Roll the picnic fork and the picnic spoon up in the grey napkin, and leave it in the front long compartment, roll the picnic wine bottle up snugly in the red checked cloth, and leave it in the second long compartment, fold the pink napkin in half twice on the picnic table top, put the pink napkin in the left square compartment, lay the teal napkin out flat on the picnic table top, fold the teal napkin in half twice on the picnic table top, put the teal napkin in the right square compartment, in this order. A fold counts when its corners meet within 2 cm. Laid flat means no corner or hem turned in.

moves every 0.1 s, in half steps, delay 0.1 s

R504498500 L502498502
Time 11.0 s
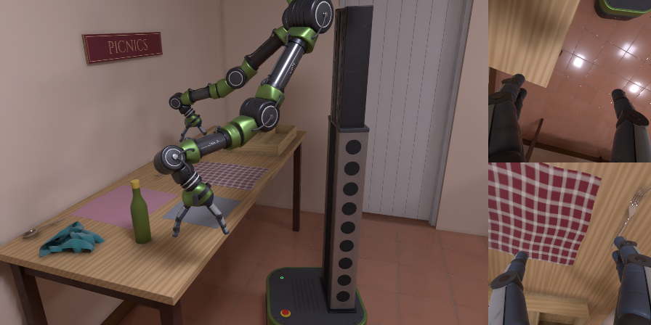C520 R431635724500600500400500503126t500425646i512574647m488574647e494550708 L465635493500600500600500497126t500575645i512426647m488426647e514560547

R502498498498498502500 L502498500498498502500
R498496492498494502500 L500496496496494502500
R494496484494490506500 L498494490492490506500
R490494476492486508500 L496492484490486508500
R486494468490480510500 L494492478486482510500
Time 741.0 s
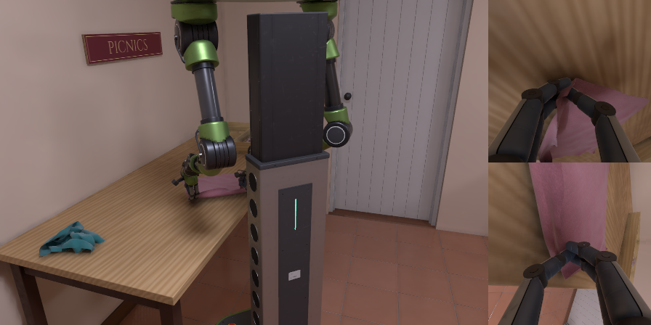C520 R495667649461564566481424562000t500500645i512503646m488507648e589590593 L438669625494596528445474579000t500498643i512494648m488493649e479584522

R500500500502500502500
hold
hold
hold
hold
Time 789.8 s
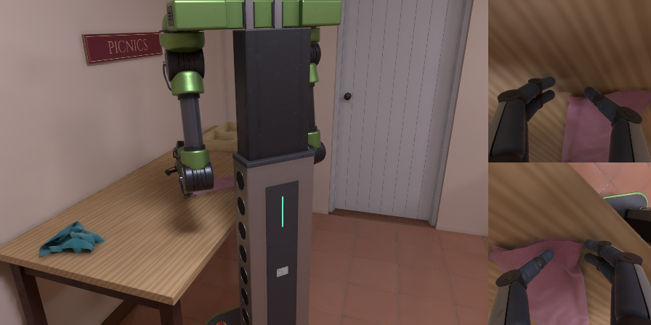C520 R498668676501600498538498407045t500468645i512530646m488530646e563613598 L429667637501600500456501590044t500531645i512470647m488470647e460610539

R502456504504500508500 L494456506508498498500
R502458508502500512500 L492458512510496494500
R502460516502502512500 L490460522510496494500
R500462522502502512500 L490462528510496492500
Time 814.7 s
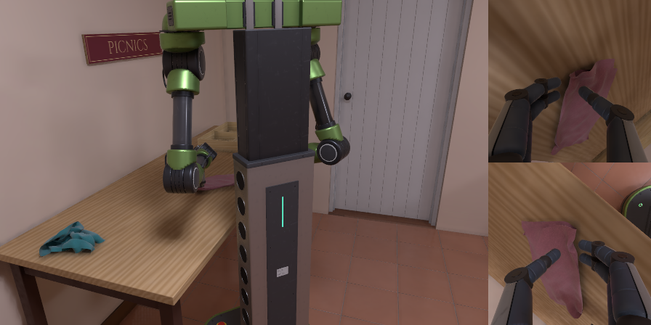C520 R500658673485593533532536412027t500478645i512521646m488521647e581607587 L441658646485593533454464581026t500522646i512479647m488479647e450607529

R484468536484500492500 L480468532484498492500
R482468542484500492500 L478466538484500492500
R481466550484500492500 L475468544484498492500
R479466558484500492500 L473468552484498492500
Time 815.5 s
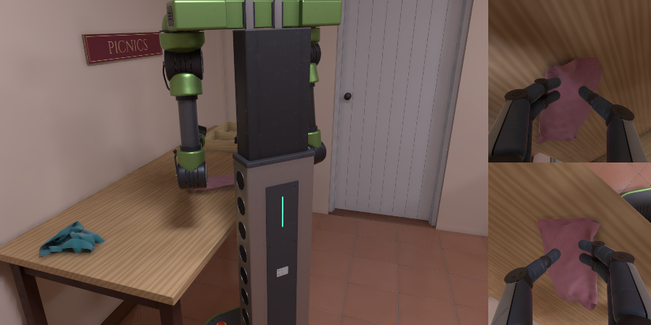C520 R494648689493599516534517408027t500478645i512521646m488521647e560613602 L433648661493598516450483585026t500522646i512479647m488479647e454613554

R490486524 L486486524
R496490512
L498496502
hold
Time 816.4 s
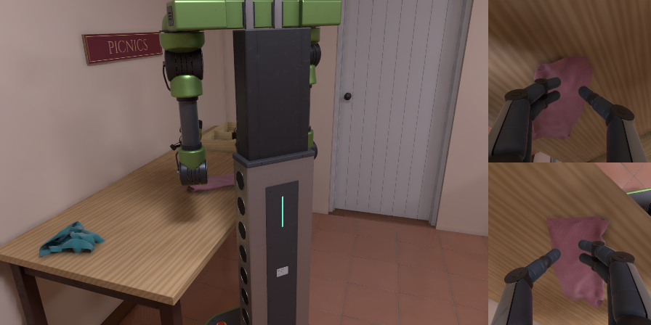C520 R492646693494599513535514407027t500478645i512521646m488521647e556614606 L430646665494599513450486586026t500522646i512479647m488479647e453614560

R492504510490498496500 L504502526490500496500
R490506516486498494500 L506506534486500494500
R488510520482498492500 L506512542482502490500
R488516522478500490500 L507516546478502490500
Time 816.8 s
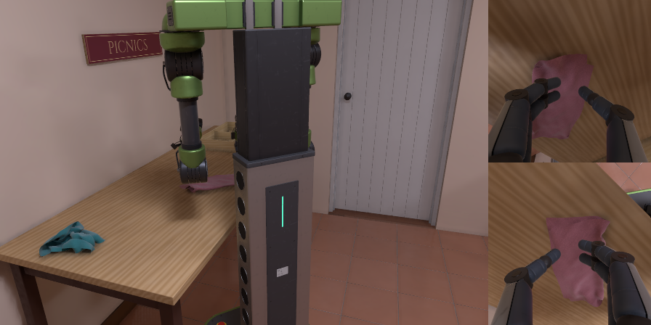C520 R491647695497600507536508407027t500478645i512521646m488521647e551614611 L431647669497600507450492586026t500522646i512479647m488479647e452614569

R488522524478500490500 L505520546476502488500
R488528522476498488500 L507526544476502488500
R490534520476498488500 L504532540478502488500
R490538516476498488500 L504536536478502488500
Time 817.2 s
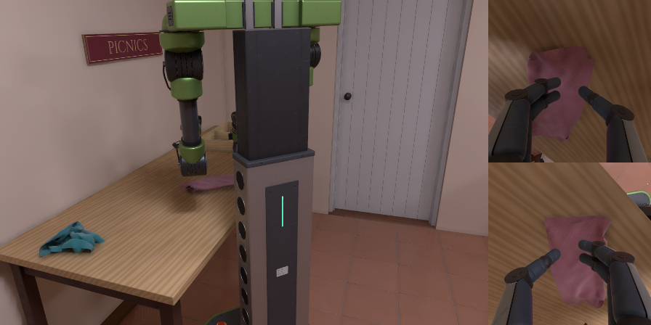C520 R489651699503600493536493407027t500478645i512521646m488521647e544613620 L432651677503600493451507587026t500522646i512479647m488479647e450612583

R492540514476498490500 L502540530478502490500
R492544510478498490500 L502544522476502490500
R494546506478498490500 L502548514478502490500
R496548502480498490500 L502550508480502490500
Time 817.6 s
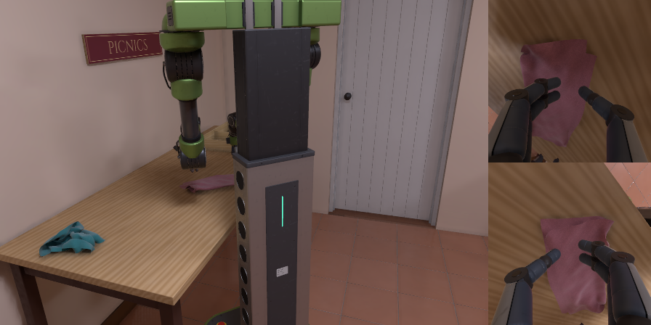C520 R488659701509597480536478410027t500478645i512521646m488521647e539611628 L433658682509597479453522585026t500522646i512479647m488479647e448608594

R498548502486500494500 L502552502486502492500
R500548500 L500550500
R502544498 L500544498
R502534498 L500534498
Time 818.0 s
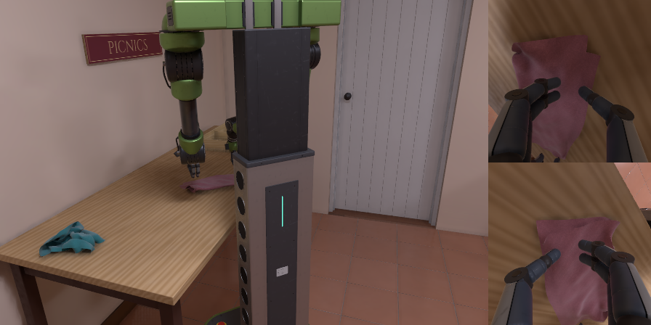C520 R487667701513595472536469412027t500478645i512521646m488521647e537610631 L433667683513595471455531584026t500522646i512479647m488479647e447607598

R500522498 L500520498
hold
hold
hold
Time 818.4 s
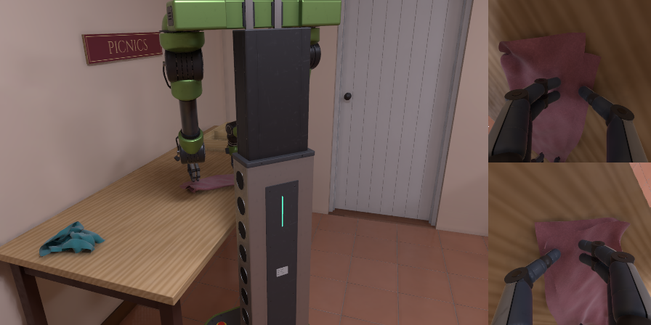C520 R487671701513595472536469412027t500478645i512521646m488521647e537610631 L433670683513595472455531584026t500522646i512479647m488479647e447607598

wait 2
L502502498
L502504496
L502506496
L502506496
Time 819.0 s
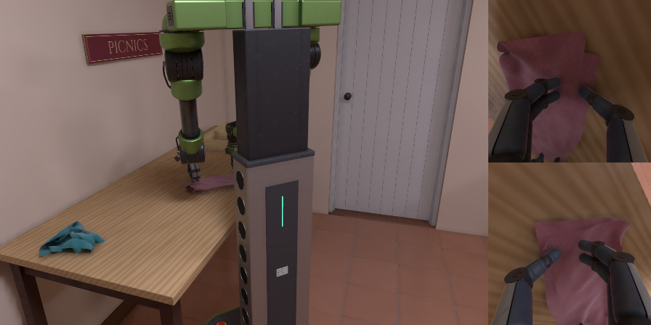C520 R487671701513595472536469412027t500478645i512521646m488521647e537610631 L433671682513595472455531584026t500522646i512479647m488479647e447607598

L502506496
Lt500501500
hold
Lt500502500
hold
Lt500503501
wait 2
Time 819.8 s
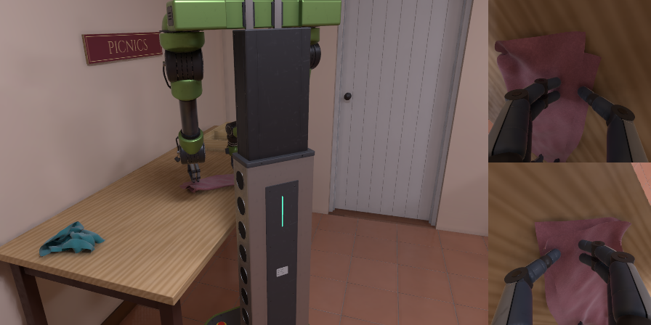C520 R487671701513595472536469412027t500478645i512521646m488521647e537610631 L433671682513595472455530584025t500521645i512479647m488479647e447607598

L500504496t500504501
hold
R502502498
Lt500504502
Lt500505502
R500502498
R502502498
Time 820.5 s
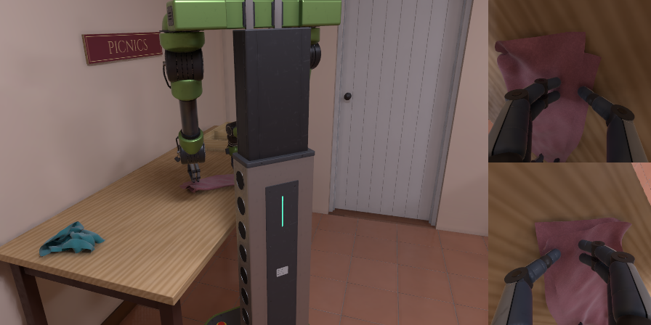C520 R488671701513595472536469412026t500478645i512521646m488521647e537610631 L433671682513595472455530584025t500521645i512479647m488479647e447607598

R504502500
R508502500 Lt500506502
R510502502
R514500504
R516500506t500498501 L500504496
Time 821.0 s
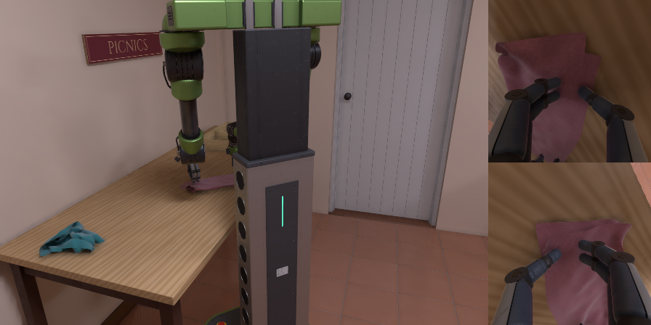C520 R489671702512595472536470412026t500479645i512521646m488521647e538610631 L433671682513595472455530584026t500521645i512479647m488479647e447607598

R516500506 Lt500506502
R516502506
R516502506 Lt500506502
R518502506 Lt500507502
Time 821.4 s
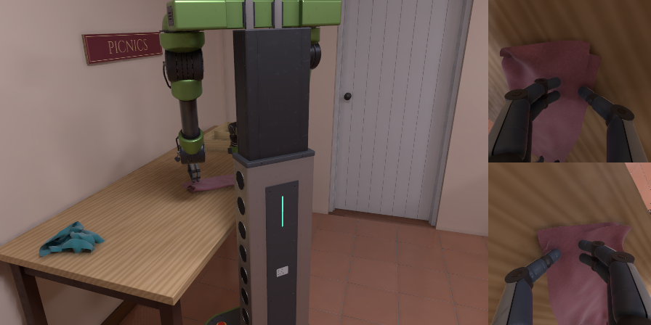C520 R491671703512595472536470412026t500478645i512521646m488521647e538610631 L433671682513595472455530584026t500522646i512479647m488479647e447607598

R516502504 L500504498
R514502504t500498501
Rt500497501
hold
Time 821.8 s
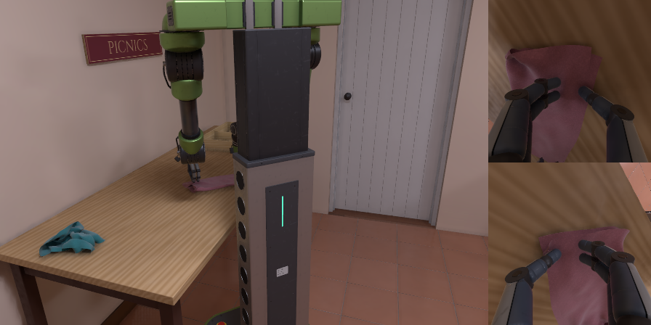C520 R493671704512595472536470412026t500479646i512521646m488521647e539610631 L433671682513595472455530584026t500522646i512479647m488479647e447607598

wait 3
Lt500507501
R504500498t500497500
R506502500
R508502502t500497500
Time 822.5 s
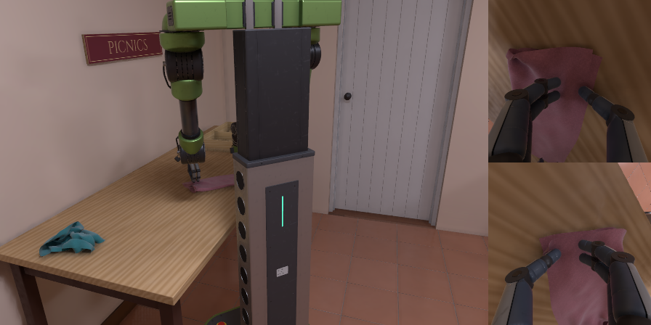C520 R494671704512595472536470412027t500478645i512521646m488521647e539610631 L433671682513595472455531584026t500522645i512479647m488479647e447607598

R508502502
R508500502t500497501 Lt500507502
R508500502
R508502502
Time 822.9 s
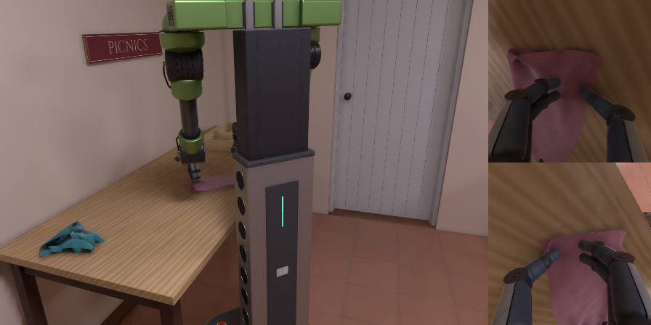C520 R495671704512595472536470412027t500477645i512521646m488521647e540610631 L433671682513595472455531584027t500522645i512479647m488479647e447607598

Rt500498501
hold
R502502498
hold
Rt500498501
Rt500499501 L500498498500500500500
L500494498t500506502
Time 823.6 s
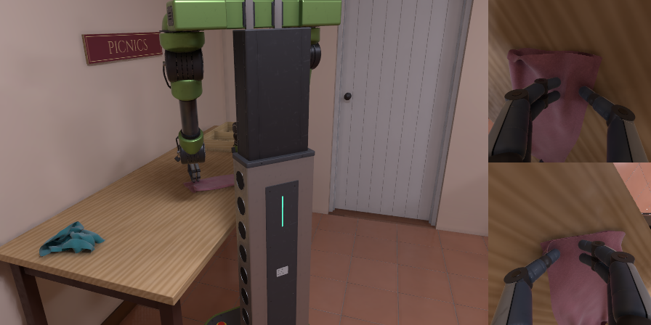C520 R495671705512595472536470412027t500477646i512521646m488521647e540610631 L433671682513595472455530584027t500523646i512479647m488479647e447607598

L500488496
R502502498 L500482496
Rt500498500 L500476494t500501500
R502500498 L496478488t500496499
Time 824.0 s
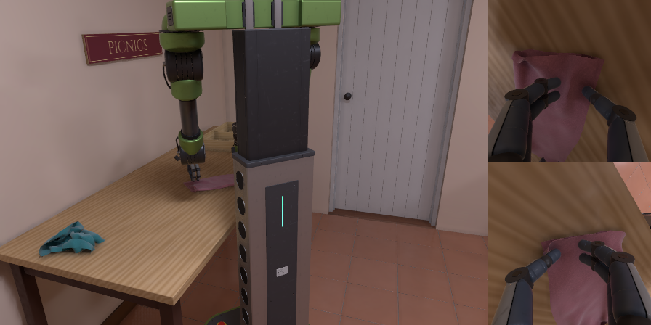C520 R495671705512595472536470412026t500478646i512521646m488521647e540610631 L433669682513595472455531584032t500528647i512479647m488479647e447607597

L490484478t500495498
L480492468
L474496460t500497499
L474498460
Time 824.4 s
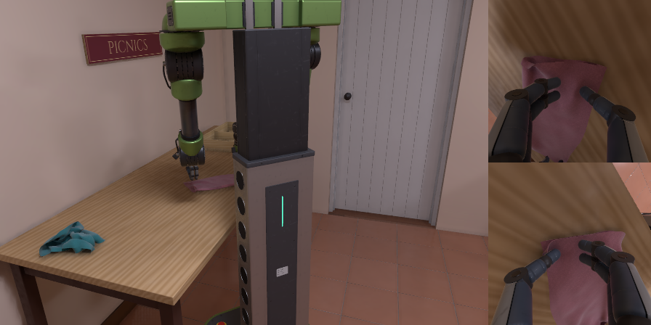C520 R496671705512595472536469412027t500477645i512521646m488521647e540610631 L430667678513595472455531584028t500523646i512479647m488479647e447609593

R500502498 L480500468
L488510480
L494518492
R502500498t500499501 L500524496
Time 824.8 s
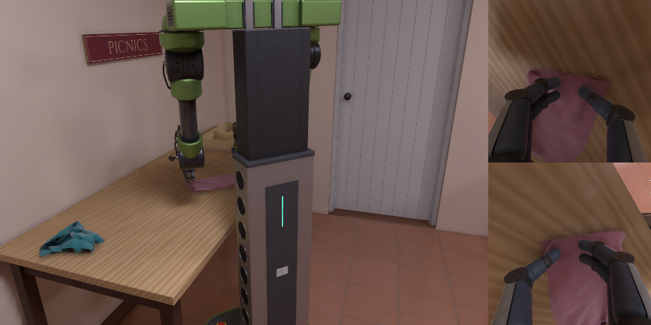C520 R495671705513595472536469412027t500477645i512521646m488521647e540610631 L428668674513595472455531584027t500522645i512479647m488479647e447610590

L500524498
hold
R502502496 L502508498
hold
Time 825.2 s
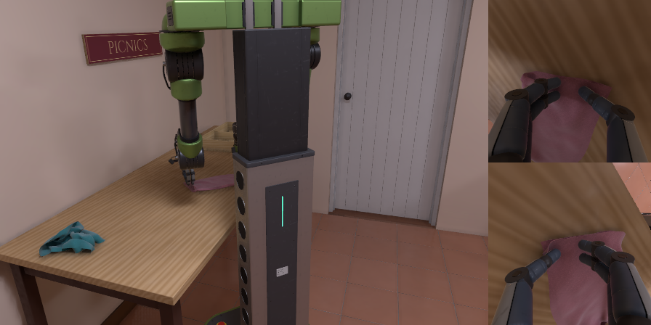C520 R495671705512595472536470412027t500478646i512521646m488521647e540610631 L427671674513595472455531584026t500522645i512479647m488479647e447610590

R500502498
hold
L500502498498498500500
Rt500498500 Lt500501501
L500500498t500502501
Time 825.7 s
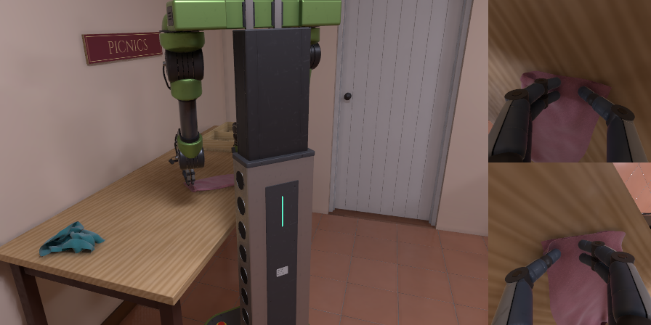C520 R495671705512595472536470412026t500478646i512521646m488521647e540610631 L428671674513595472455531584026t500521645i512479647m488479647e447609591

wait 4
Lt500503500
L500500500
L498500504
L496500506
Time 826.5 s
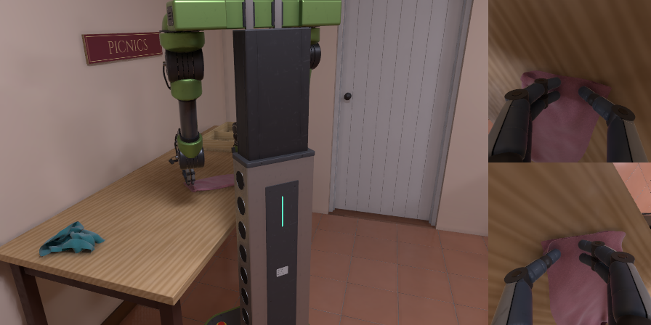C520 R495671705513595472536469412027t500478645i512521646m488521647e540610631 L428671674513595472454531583026t500522645i512479647m488479647e447609591

L496502508t500502501
L496502508t500502501
L496502510
L494502510
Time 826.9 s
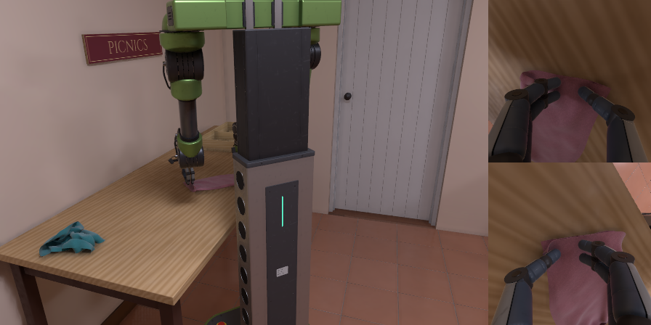C520 R495671705513595472536469412027t500478645i512521646m488521647e540610631 L427671676513595472454531583026t500521645i512479647m488479647e446609593

L496504508
L496504506t500504502
hold
Lt500506502
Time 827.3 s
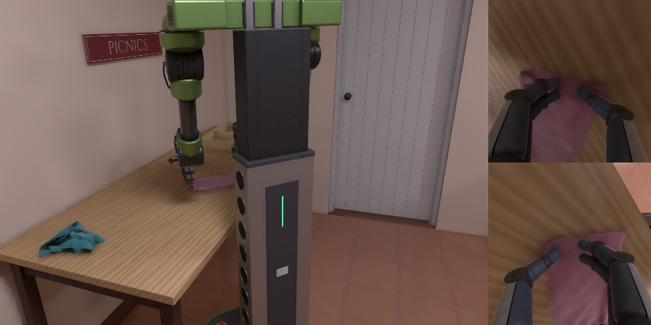C520 R495671705513595472536470412027t500478645i512521646m488521647e540610631 L426671677513595472454531583024t500520645i512479647m488479647e446608594

Rt500498501
R500500498 Lt500507502
Lt500508502
hold
R500498498 Lt500509502
R500492498 L500502498
R500488498502504500500 Lt500509502
R500488496506510502500 L500500498t500509502
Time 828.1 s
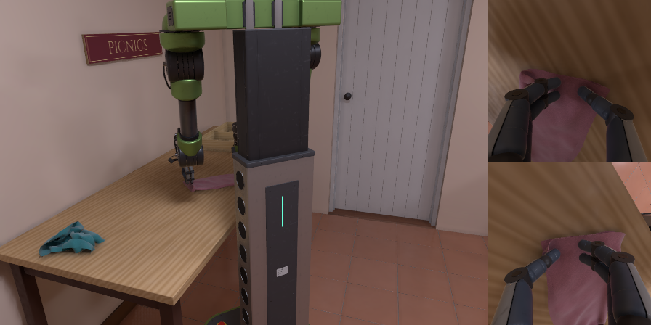C520 R496671705513595472536469412028t500476646i512521646m488521647e540610631 L426671678513595472454531583025t500521645i512479647m488479647e446608594

R500492496512516502500t500501499
R500496494514522502500
R496498492516524504500
R494500492518524504500t500501500 L500502498
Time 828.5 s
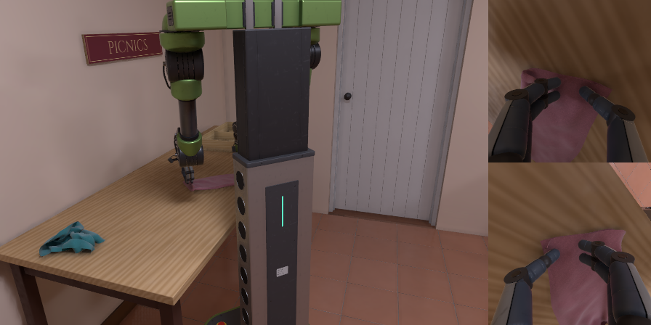C520 R495669704509597477527475407027t500477645i512521646m488521647e542611627 L426671678513595472454531583028t500524646i512479647m488479647e446608594

R492500492518524504500
R494502492518526504500 L500500498
R494500492518526504500 Lt500505501
R494502490518526504500
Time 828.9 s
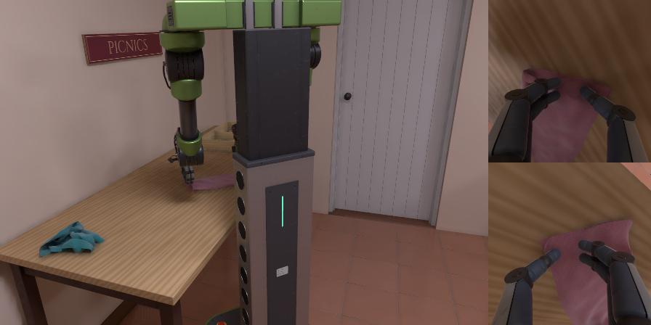C520 R494670703504599486514486402027t500478645i512521646m488521647e544612622 L426671678513595472454531583029t500525646i512479647m488479647e446608594

R494500490518526504500 Lt500503501
R498502492516524502500
R500504494516522502500 L500500498t500502500
R500510496512516502500
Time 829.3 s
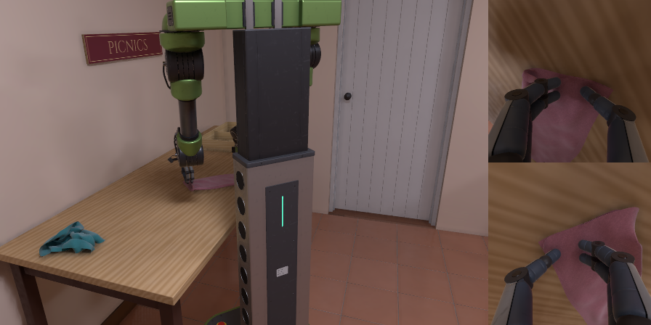C520 R493670702501600495499495400027t500478646i512521646m488521647e546613619 L426671678513595472454531583029t500525646i512479647m488479647e446608594

R500516496 Lt500501500
hold
L500500498
R500502498 Lt500500501
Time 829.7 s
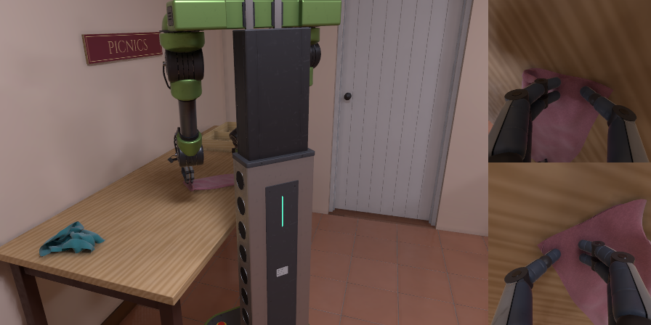C520 R493672702500600500494500400027t500478646i512521646m488521647e546613617 L426671678513595472454531583029t500525646i512479647m488479647e446608594

Lt500499500
hold
L500502498
Lt500499500
R500500498
R500502498
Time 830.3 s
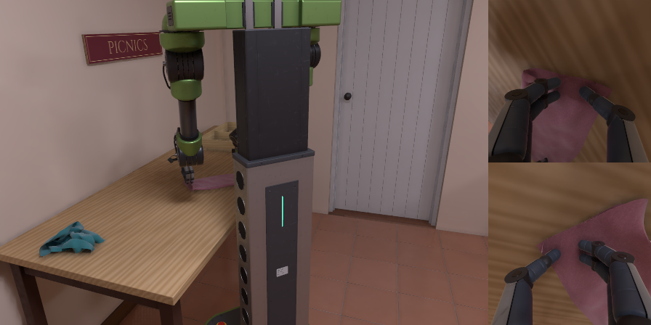C520 R493673702500600500494500400026t500478645i512521646m488521647e546613617 L426671678513595472454531583027t500522646i512479647m488479647e446608595

R500504498
R502506498
R502506498500502500500
hold
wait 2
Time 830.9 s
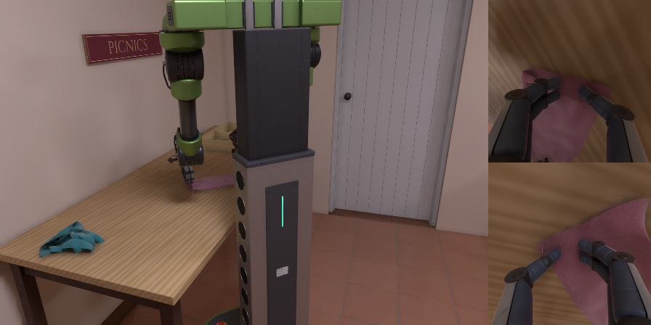C520 R493673702500600500493500400026t500478645i512521646m488522646e546613618 L426671678513595472454531583026t500522646i512479647m488479647e446608595

R502504500t500493500i500507500m500506500
R502504502t500485500i500514500m500513500
R502504506t500484500i500515500m500515500
R502504508t500484500i500514500m500514500 Lt500501500
R502504510t500487500i500510500m500511500
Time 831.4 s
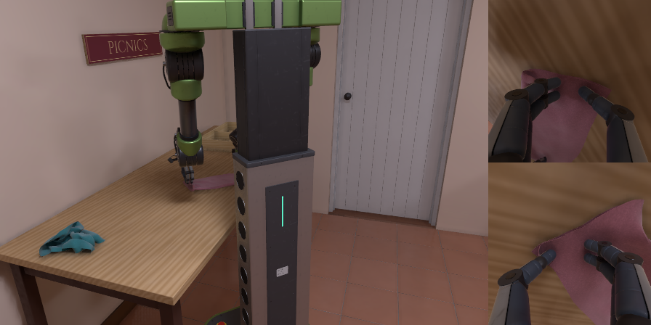C520 R493673703500600500493500400048t500468645i512533646m488532646e546613618 L426671678513595472454531583026t500522646i512479647m488479647e446608595

R502504510i500507501
R502504508t500498501i500501501m500501501 L502502498
Rt500508500i500494500m500493500
R502504502t500514498i500489499m500488499
